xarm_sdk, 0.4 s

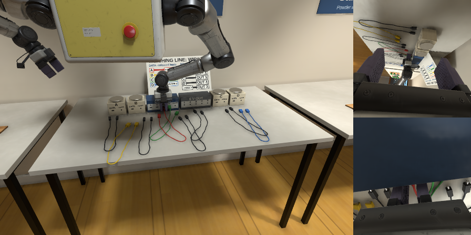R 339 -106 781, 0 0 -100, 18 -98 0, 17. L 223 384 1029, 8 -46 -88, 99 17 0, 94. Base. Camera -706 -210 1270, 88 3 -47, 2 -100 -2
right.set_servo_cartesian([338.7, -106.4, 780.7, -179.9, 0.0, 10.3])
right.set_gripper_position(151)
left.set_servo_cartesian([222.7, 384.1, 1029.3, 179.9, 28.1, 99.7])
left.set_gripper_position(850)
base.move(0.0, 0.0, 0.0)

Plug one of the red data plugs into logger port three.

right.set_servo_cartesian([345.5, -105.1, 781.3, -179.9, -0.1, 10.2])
right.set_gripper_position(0)
